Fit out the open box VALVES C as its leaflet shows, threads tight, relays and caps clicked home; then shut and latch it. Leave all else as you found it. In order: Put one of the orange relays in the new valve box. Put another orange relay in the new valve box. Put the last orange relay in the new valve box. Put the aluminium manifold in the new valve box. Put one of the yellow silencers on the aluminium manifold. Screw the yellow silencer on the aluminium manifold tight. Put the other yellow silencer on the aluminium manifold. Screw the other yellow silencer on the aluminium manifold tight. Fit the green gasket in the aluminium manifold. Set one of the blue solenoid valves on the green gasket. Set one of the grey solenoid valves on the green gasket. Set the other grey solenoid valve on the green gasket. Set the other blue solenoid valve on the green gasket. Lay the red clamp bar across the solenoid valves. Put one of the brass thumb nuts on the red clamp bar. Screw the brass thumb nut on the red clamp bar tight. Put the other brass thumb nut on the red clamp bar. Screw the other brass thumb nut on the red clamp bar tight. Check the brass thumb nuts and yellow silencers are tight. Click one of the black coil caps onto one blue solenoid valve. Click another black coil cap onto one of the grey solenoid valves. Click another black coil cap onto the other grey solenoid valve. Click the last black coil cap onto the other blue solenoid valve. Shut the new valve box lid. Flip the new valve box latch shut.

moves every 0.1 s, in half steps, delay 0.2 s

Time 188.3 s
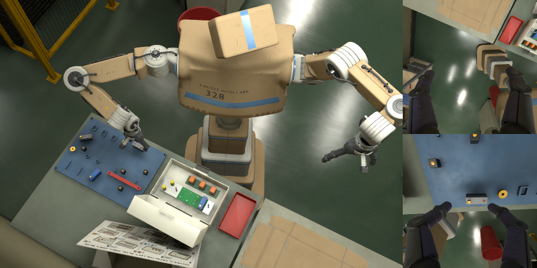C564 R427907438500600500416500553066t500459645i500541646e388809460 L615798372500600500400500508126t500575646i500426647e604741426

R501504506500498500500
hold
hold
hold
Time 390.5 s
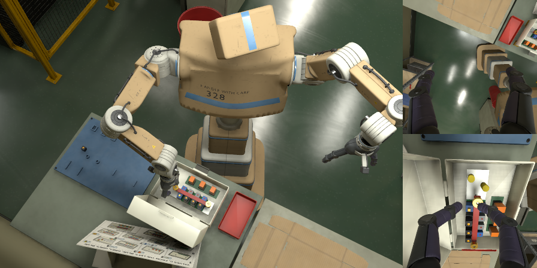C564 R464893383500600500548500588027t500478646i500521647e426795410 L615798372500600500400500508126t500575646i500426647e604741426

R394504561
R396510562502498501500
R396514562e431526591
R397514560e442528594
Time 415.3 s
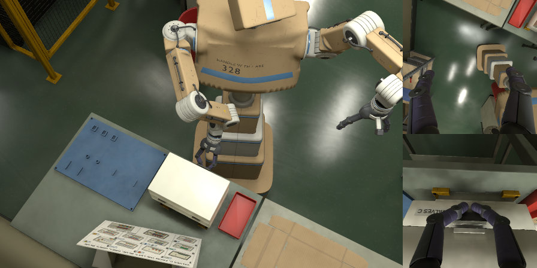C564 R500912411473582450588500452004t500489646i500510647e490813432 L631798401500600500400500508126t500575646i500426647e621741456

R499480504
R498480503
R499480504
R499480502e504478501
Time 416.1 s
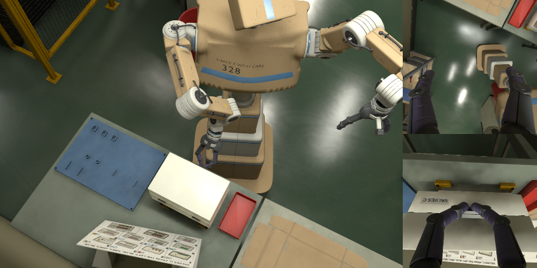C564 R500904411473582449588500453004t500489646i500510647e491806432 L631798401500600500400500508126t500575646i500426647e621741456

R494490498
R494490498
R497492498
R497492498
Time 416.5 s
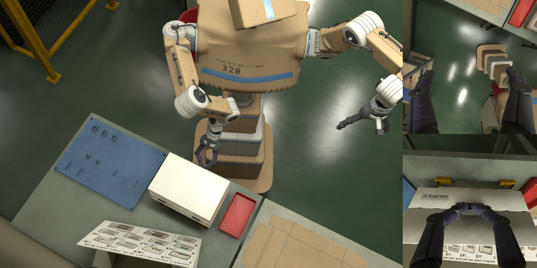C564 R500902410473582449588500453004t500489646i500510647e490804431 L631798401500600500400500508126t500575646i500426647e621741456

R496494499
R496496502
hold
hold
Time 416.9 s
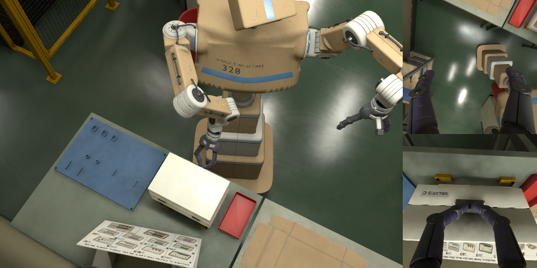C564 R499901409473582450588500453004t500489646i500510647e489802431 L631798401500600500400500508126t500575646i500426647e621741456

R510490523
R522478544504500498500t500494500i500506500e525484506
R524450551514500491500t500482500i500518500e501436506
R523422550526500485500t500471500i500529500e462402507
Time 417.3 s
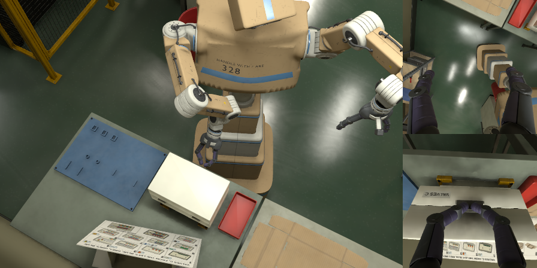C564 R501899412473582450588500453004t500489646i500510647e490802432 L631798401500600500400500508126t500575646i500426647e621741456

R519410542533500482500t500465500i500537500
R515414534533500482500t500462500i500540500
R510434523525500486500t500465500i500536500
R508458513519500492500t500478500i500527499
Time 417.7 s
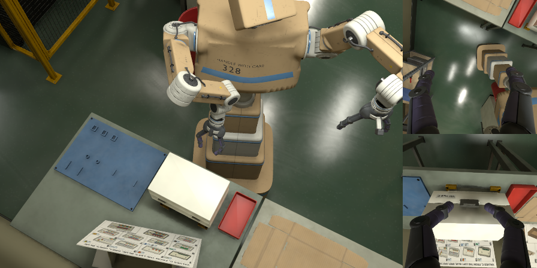C564 R506883422483593466588500453068t500456647i500540647e484785433 L631798401500600500400500508126t500575646i500426647e621741456

R504478508
Rt500494499
hold
Rt500498499
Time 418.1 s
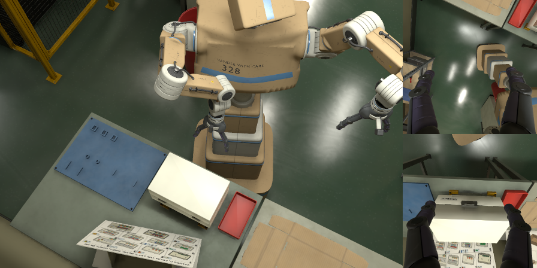C564 R508876425487596477588500453126t500428647i500573647e474777435 L631798401500600500400500508126t500575646i500426647e621741456

hold
hold
hold
hold
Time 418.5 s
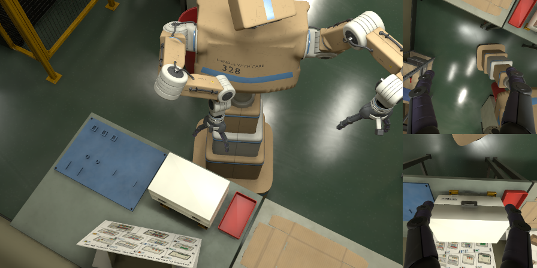C564 R508876425487596477588500453126t500425646i500574647e474777435 L631798401500600500400500508126t500575646i500426647e621741456

hold
hold
hold
hold
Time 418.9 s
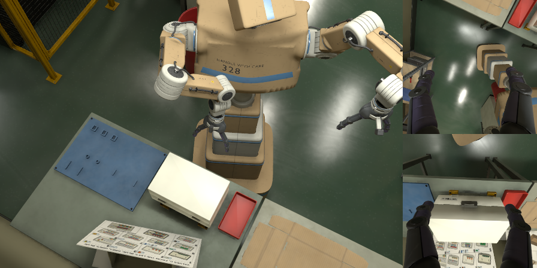C564 R508876425487596477588500453126t500426646i500574647e474777435 L631798401500600500400500508126t500575646i500426647e621741456

hold
hold
hold
hold
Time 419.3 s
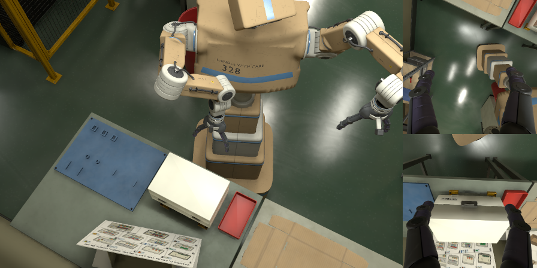C564 R508876425487596477588500453126t500426646i500574647e474777435 L631798401500600500400500508126t500575646i500426647e621741456

done
